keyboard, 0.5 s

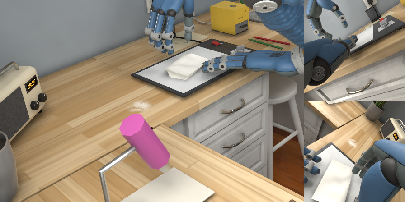R 35 504 1350, 0 100 7, -64 6 -77, 91, tips 26 17 198, 37 134 199, 7 134 199, -22 134 194. L 250 660 1202, -34 92 21, 76 40 -51, 46, tips 93 -165 119, 47 -229 154, 8 -245 162, -31 -231 155. Camera 1368, -5 47 88, 99 11 0

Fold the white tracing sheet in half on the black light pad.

R> d34 r17 w50 L> d4 r17 s2
